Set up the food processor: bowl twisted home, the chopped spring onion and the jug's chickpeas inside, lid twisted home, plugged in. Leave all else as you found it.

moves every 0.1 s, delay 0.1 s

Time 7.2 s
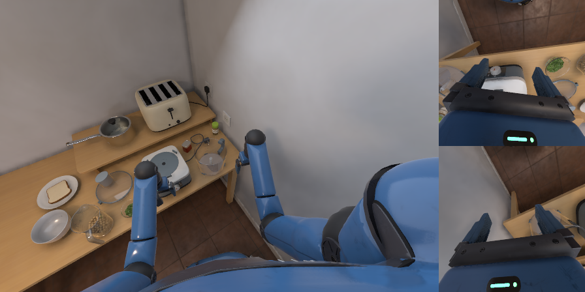C552 R537688359501600500403501476094e547652283 L437694327500600500403500476094e444653250

hold
R500497500 L500497500
R500490500e500491500 L500490500e500491500
R500482500e500482500 L500482500e500482500
R500478500e500478500 L500478500e500478500
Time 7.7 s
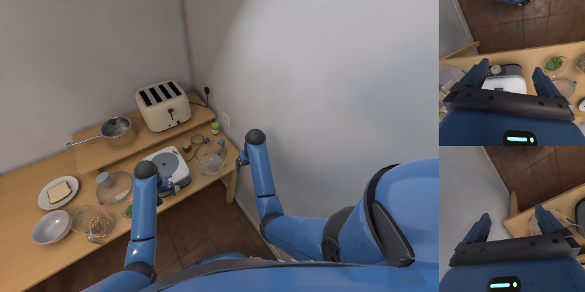C552 R537687358501600500403501476094e547653283 L437694327500600500403500476094e444655250

R500480499e500479499 L500480499e500479500
R500486499e500484499 L500486500e500483499
L500495500
R500499500
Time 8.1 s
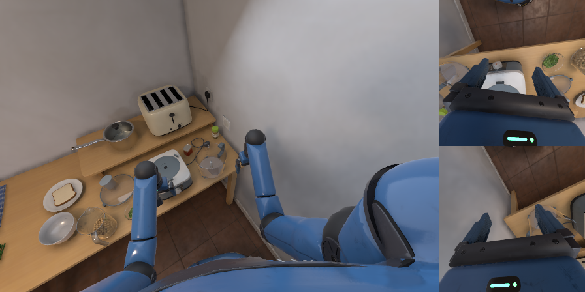C552 R537688359501600500403501476094e547652283 L437695328500600500403500476094e444654250

hold
hold
hold
B501501501
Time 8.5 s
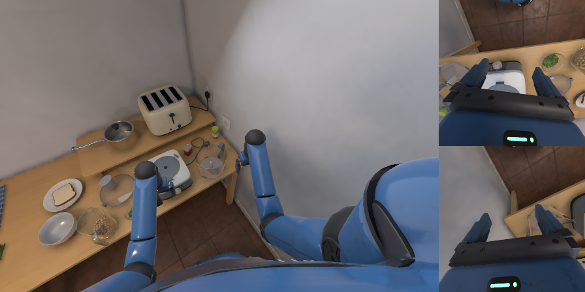C552 R537687358501600500403501476094e547652283 L437694327500600500403500476094e444653250

B504505506
L500499500 B510513516
B517522526
B523530535
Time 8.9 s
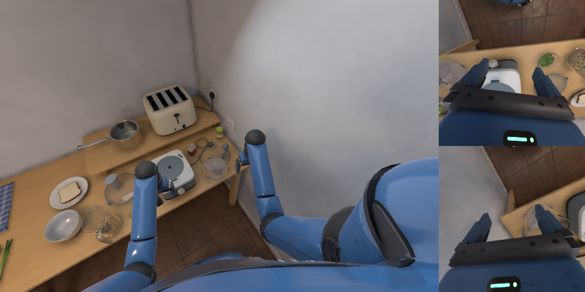C552 R535687359500600500403500476094e546652283 L435694328499600500403499476094e443653251

B527536541
B530539546
B530540547
B529539546
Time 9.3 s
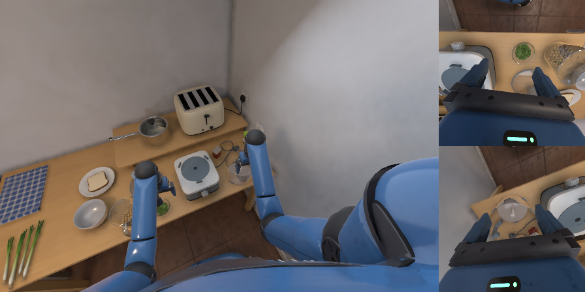C552 R537688358501600500403501476094e551652280 L437694327500600500403500476094e448653249

B526536542
B523530536
B518523528
B512516519
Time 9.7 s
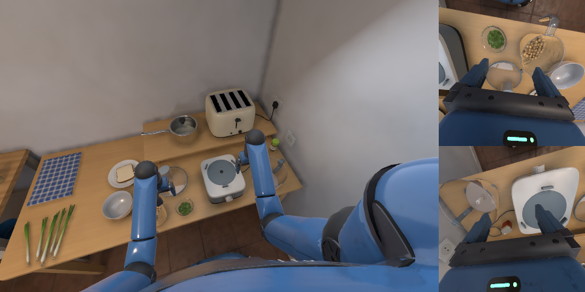C552 R537687358501600500403501476094e550652282 L437694327500600500403500476094e447653250

B505507509
hold
hold
hold
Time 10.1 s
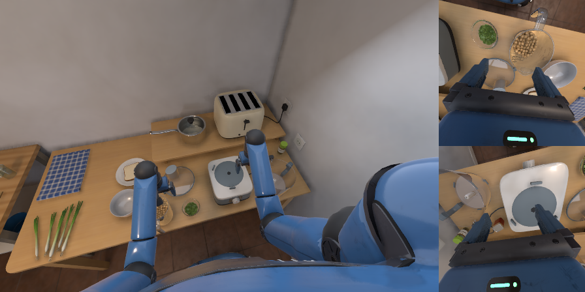C552 R537687358501600500403501476094e548652283 L437694327500600500403500476094e445653250

hold
hold
hold
hold
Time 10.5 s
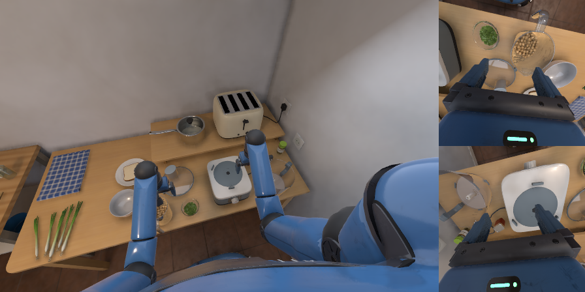C552 R537687358501600500403501476094e547652283 L437694327500600500403500476094e444653250

hold
hold
R506500500500501500485
R511501500500502500474
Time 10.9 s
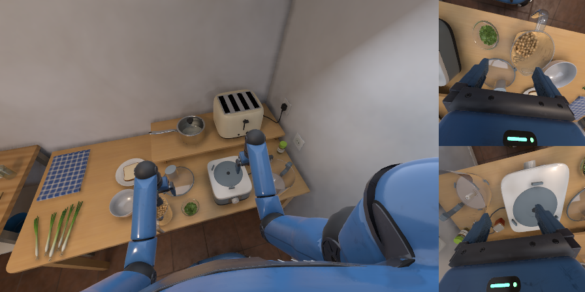C552 R537687359501600500403501476094e547652283 L437694327500600500403500476094e444653250

R520503501500503501500
R529505502500504501464
R537506502500505501500
R543507502500506501481
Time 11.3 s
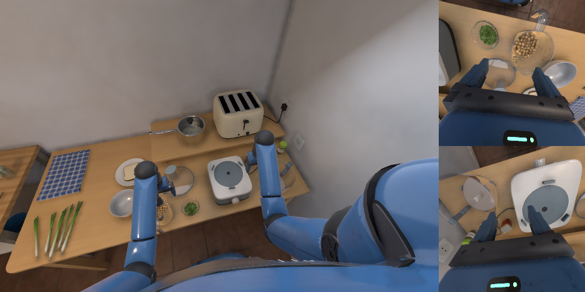C552 R548689359499600500402499481059e550652282 L437694327500600500403500476094e445653250

R545507503500507501500
R543507503500507501490
R542508503500506501500
R543508504500506501500
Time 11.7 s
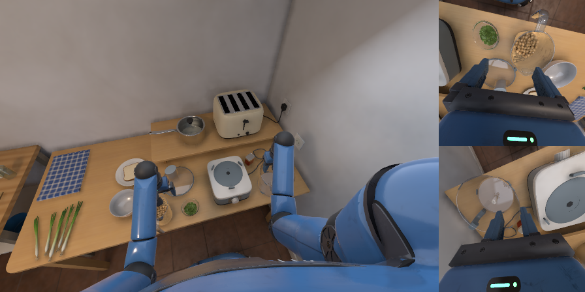C552 R566693360497600500400497491036e554651284 L437694327500600500403500476094e444653250

R543507504500507501500
R543506504500507501500
R543506503500506501500
R542508503500506501500
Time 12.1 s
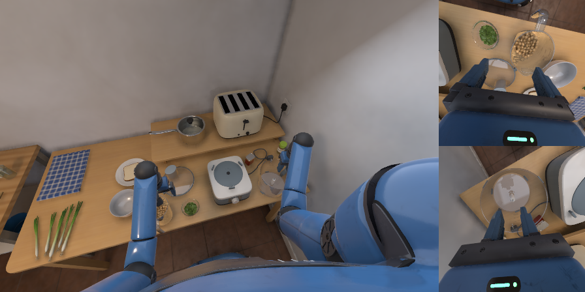C552 R586696362494600500400494501036e561650288 L437694327500600500403500476094e444653250

R539514503501506500500
R533522502501506500500
R520531501
R507537500500501500500
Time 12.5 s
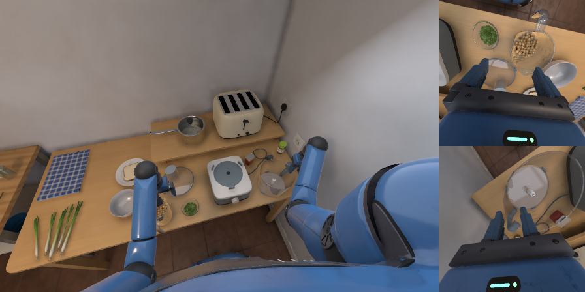C552 R602704363493600501401493510036e568647292 L437694327500600500403500476094e444653250

R500538499
R499534499
R499524499
R499513499
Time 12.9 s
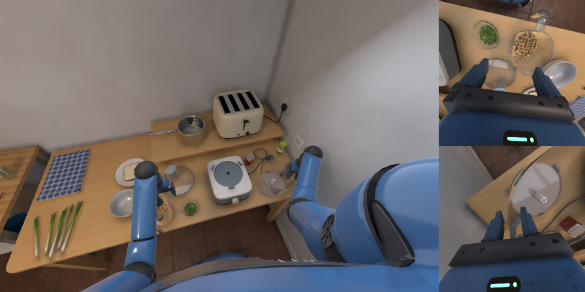C552 R602720363492600501401492510036e570646293 L437694327500600500403500476094e444653250

R500505500
R500501500
hold
hold
hold
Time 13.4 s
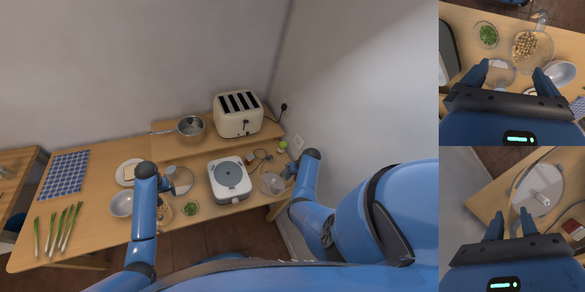C552 R602722363493600501401493510036e570645294 L437694327500600500403500476094e444653250

hold
R499500500
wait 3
R499499500500500499464
hold
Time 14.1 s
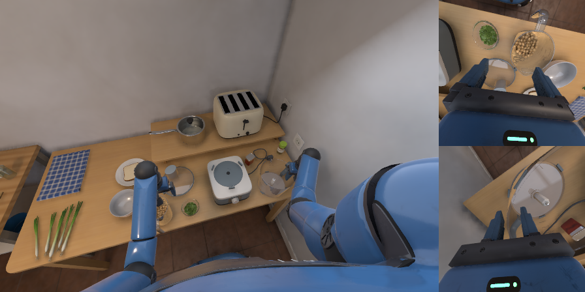C552 R602722363493600501401493510036e570646294 L437694327500600500403500476094e444653250

R498500500
R498500501
hold
hold
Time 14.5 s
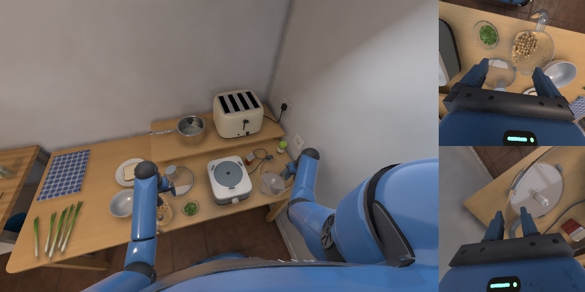C552 R601722363494600501401494510036e569646294 L437694327500600500403500476094e444653250

hold
hold
hold
R500495499
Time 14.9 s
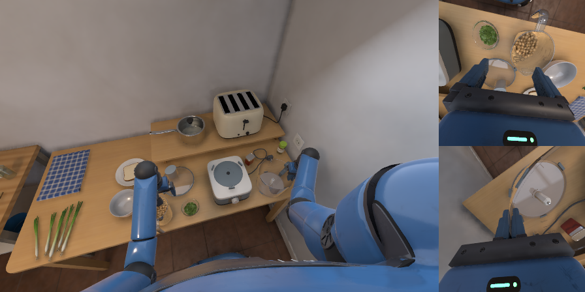C552 R601722363493600501401493510007e569646294 L437694327500600500403500476094e444653250

R499489499
R498480500500500500500
R497472499
R497465499
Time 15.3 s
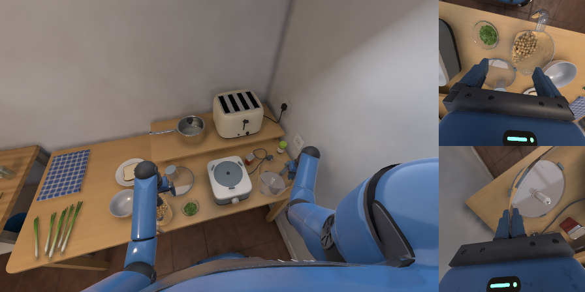C552 R601718363494600501401494510007e568646292 L437694327500600500403500476094e444653250

R497463500
R497462501
R497462500
R497465500
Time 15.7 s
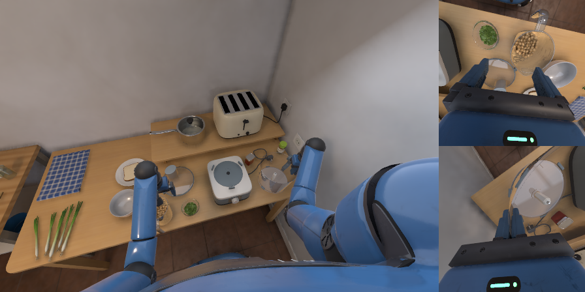C552 R600702363494600501401494510007e567647291 L437694327500600500403500476094e444653250

R498470500
R499478500
R499486499
hold
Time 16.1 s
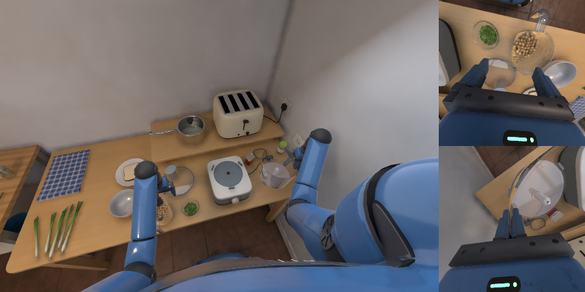C552 R599690363494600501401494510007e568647292 L437694327500600500403500476094e444653250

hold
hold
hold
R495496499500500502500
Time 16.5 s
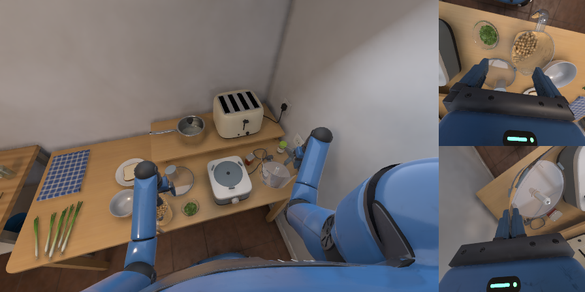C552 R599688362494600501401494510007e568647292 L437694327500600500403500476094e444653250

R490494497
R482491495
R474489495500501502500
R467491497
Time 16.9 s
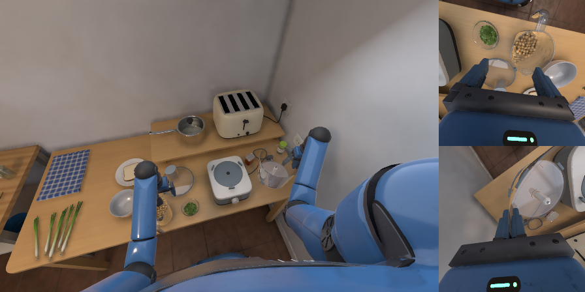C552 R594687361493600500401493510007e566647291 L437694327500600500403500476094e444653250

R462494500
R459496502500501501500
R457497503
R458498504500501502500
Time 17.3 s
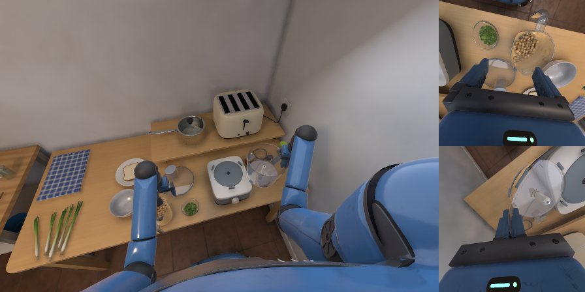C552 R578684361493600501401493512007e560649289 L437694327500600500403500476094e444653250

R459499504500501502500
R459499504
R458498505500501501500
R459498504
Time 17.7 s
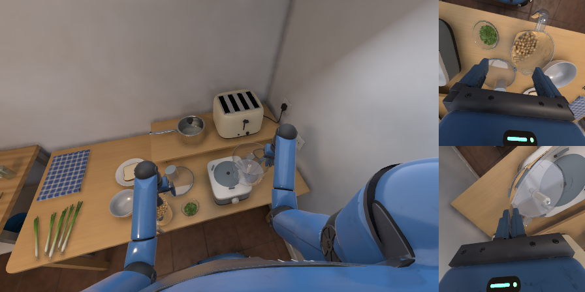C552 R560684363493600500401493514007e554650288 L437694327500600500403500476094e444653250

R460498503500501502500
R464499503
R469499502501501501500
R478498501
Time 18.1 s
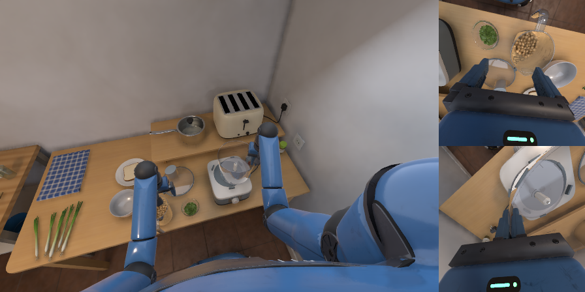C552 R543684365492600500401492515007e550650289 L437694327500600500403500476094e444653250

R487498500
R495498500
hold
hold
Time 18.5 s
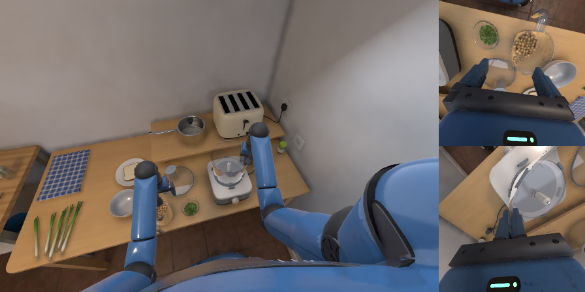C552 R536684366493600501402493516007e548649290 L437694327500600500403500476094e444653250

hold
hold
hold
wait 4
R499500500
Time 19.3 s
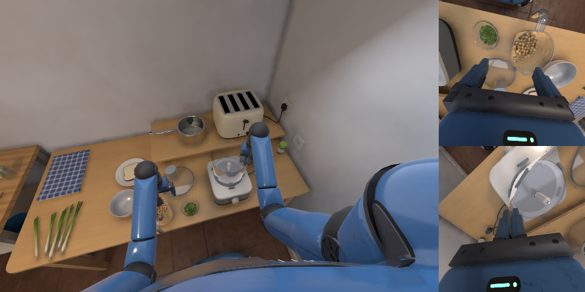C552 R536684366493600501402493516007e548649290 L437694327500600500403500476094e444653250

R499502500
R499503499
R499504499
R499504500
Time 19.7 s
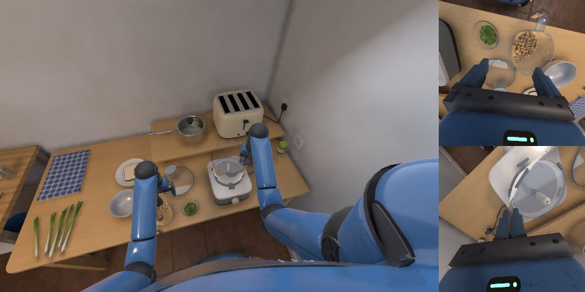C552 R536686366493600501402493516007e548649289 L437694327500600500403500476094e444653250

R500504500
R500504500
R500505499
R500505499
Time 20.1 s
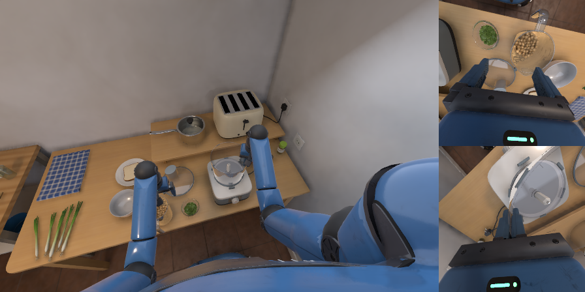C552 R535688366493600501402493516007e548650289 L437694327500600500403500476094e444653250

R500504499
R499502500
R499501500
R500501500
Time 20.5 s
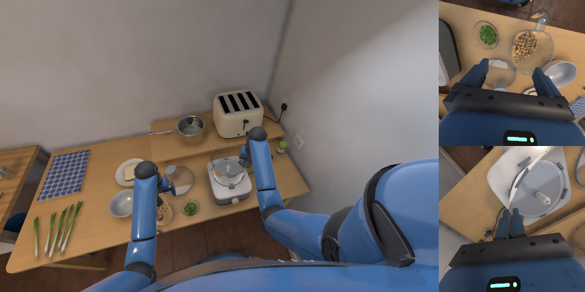C552 R535691366493600501402493516007e548650288 L437694327500600500403500476094e444653250

R500502500
R500501500
R500501499
R500501499
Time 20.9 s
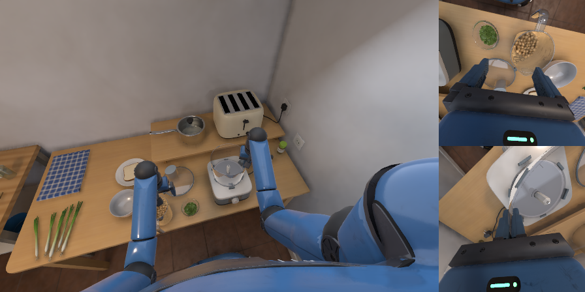C552 R535692366493600501402493516007e548650288 L437694327500600500403500476094e444653250

hold
R499500500
R499500500
R499501500
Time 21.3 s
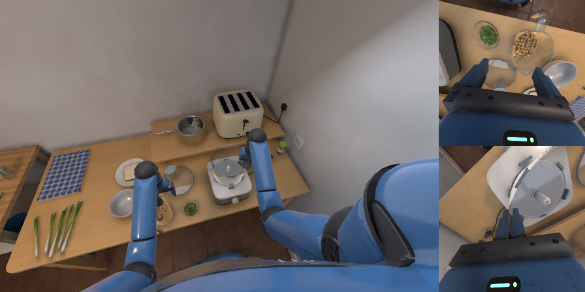C552 R535693366493600501402492516007e547650288 L437694327500600500403500476094e444653250

R499502500
R499503500
R499499500
hold
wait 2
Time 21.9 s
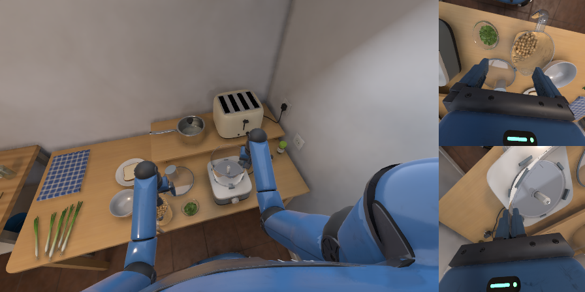C552 R535693366493600501402492516007e548650287 L437694327500600500403500476094e444653250

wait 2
R498499500
R497499499499502501500
R497500497499505501500
R497500495499507501500
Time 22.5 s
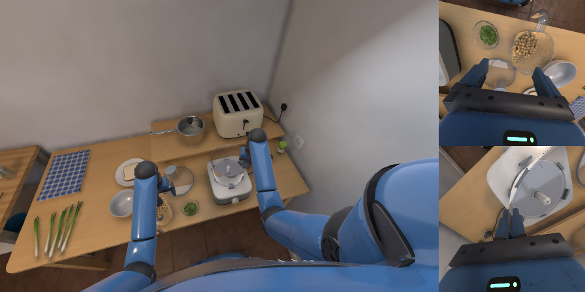C552 R535693366493600501402492516007e547650287 L437694327500600500403500476094e444653250

R497500494499508501500
R496500494499508501500
R496500494499508501500
R496500494499508501500
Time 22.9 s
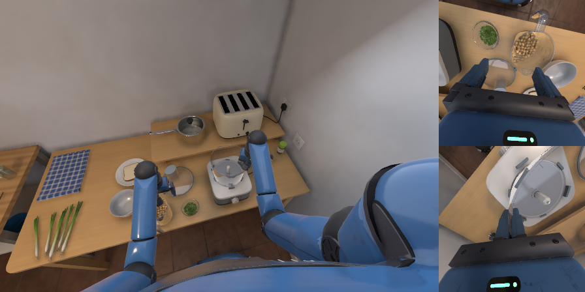C552 R535693364493600502404492527007e547651285 L437694327500600500403500476094e444653250

R496500494499508501500
R496500494499508501500
R495500494499508501500
R495500494500508501500
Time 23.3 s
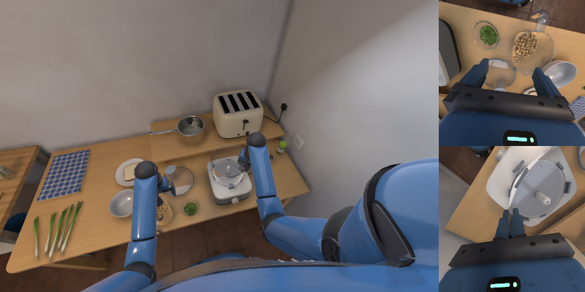C552 R534693361493600503408492538007e547652282 L437694327500600500403500476094e444653250

R495500494500508501500
R495500494500508501500
R495500494500508501500
R494500494500508501500
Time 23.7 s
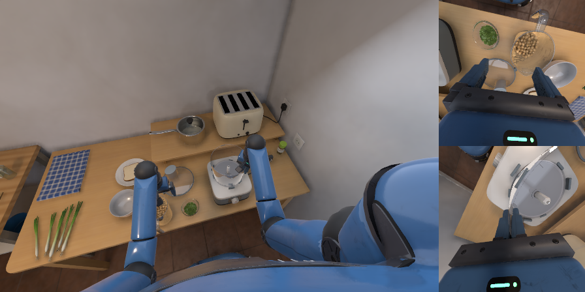C552 R533693359493600504413492548007e547653280 L437694327500600500403500476094e444653250

R494500494500508501500
R494500494500508501500
R494500494500508501500
R493500493499509501500
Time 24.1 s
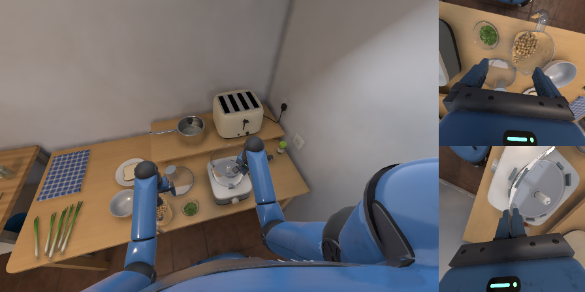C552 R531693357494600505418492557007e547653278 L437694327500600500403500476094e444653250

R493501492499509501500
R493502492500507502500
R493501493500505502500
R493500493499505501500
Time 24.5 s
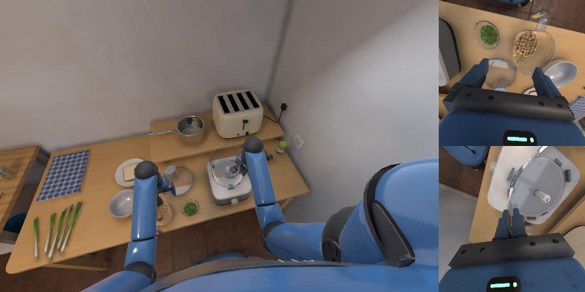C552 R530692355494600505424492564009e546653276 L436694327500600500403500476094e443653249

R493500494499505501500
R493502495500505502500
R493502495500505502500
R493501494500505502500
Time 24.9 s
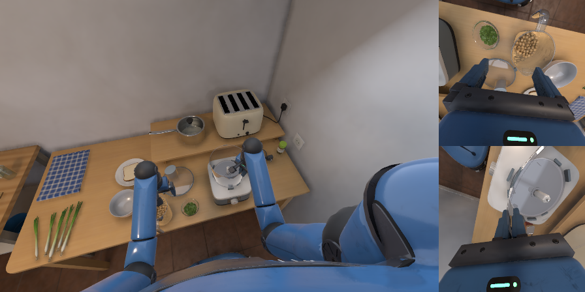C552 R530692355495600505426493567009e547653275 L436694327500600500403500476094e444653249

R493501494500505502500
R493501495500505502500
R494498498501506501500
hold
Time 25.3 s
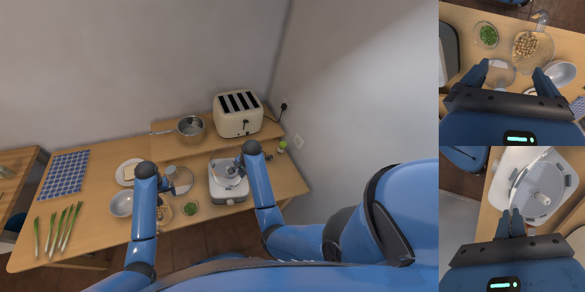C552 R529692353494600505429493570008e547654274 L437694327500600500403500476094e444653250

R497498500501505501500
R497500500501507501500
R495501498500509500500
R493501496500511500500
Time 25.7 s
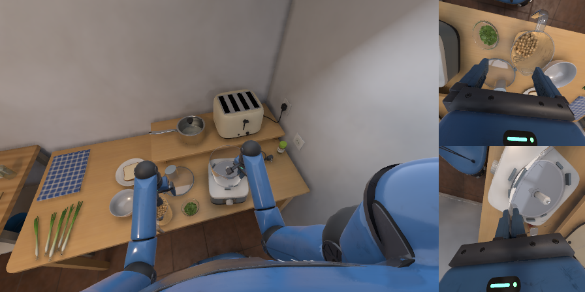C552 R528693352494600505433492574008e547654274 L437694327500600500403500476094e444653250

R493501496500510500500
R495500498500507500500
R496501499501506500500
R496500499501506500500
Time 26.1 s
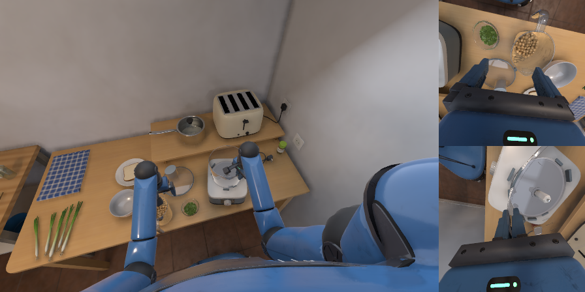C552 R526693351495600505440493580009e547654273 L437694327500600500403500476094e444653250

hold
R497500500500505500500
R496500499500507500500
R495500498500509500500
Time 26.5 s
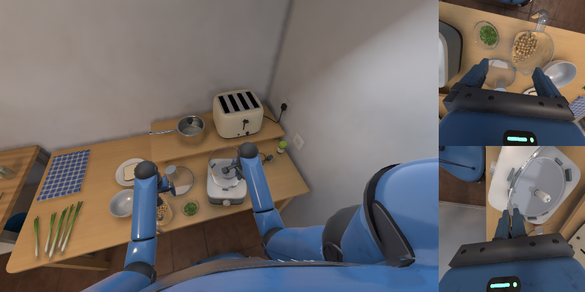C552 R525693351495600505443493582009e547654272 L437694327500600500403500476094e444653250

R494500498500510500500
R494500498500510500500
R493501498501510500500
R493500498500511500500
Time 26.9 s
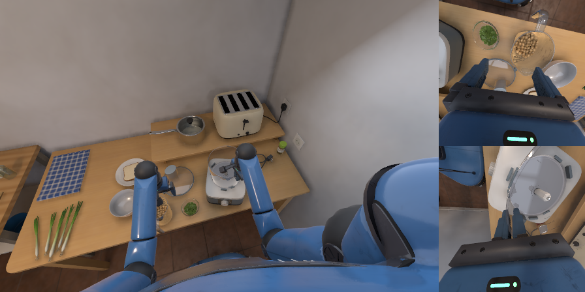C552 R523693350496600506451493587010e546654272 L437694327500600500403500476094e444653250

R492500498500511500500
R492500499500511500500
R493500499500510500500
R494500500500510500500
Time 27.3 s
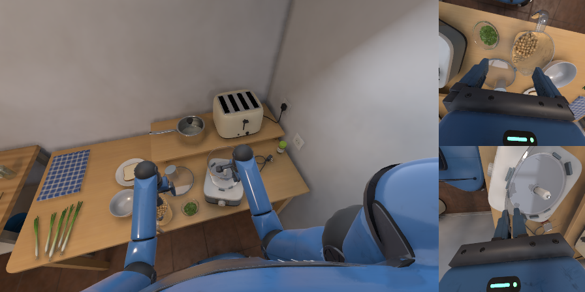C552 R521693348497600506462493592011e546654271 L437694327500600500403500476094e444653250

R493500500500511500500
R493500500500511500500
R494500501500509500500
hold
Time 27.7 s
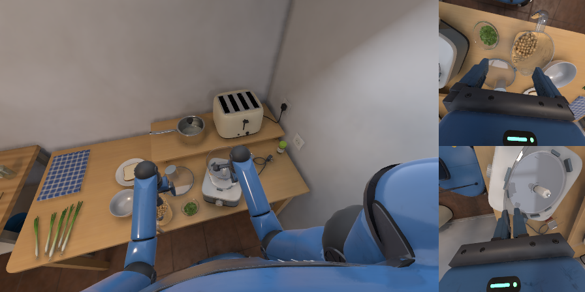C552 R518693348497600507473493596012e546654271 L437694328500600500403500476094e444653250

hold
hold
hold
hold
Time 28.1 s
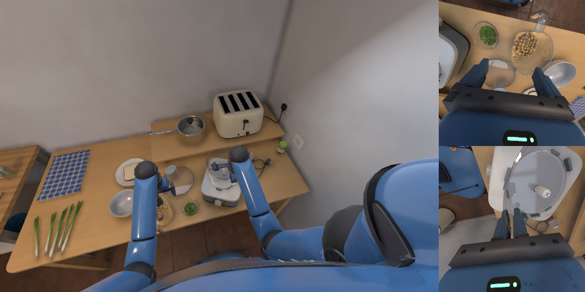C552 R518693348498600507475493597012e546654271 L437694328500600500403500476094e444653250

R499500502
R500500502500501500500
R500500502500498500500
R500500502500496500500
R500500502500495501500
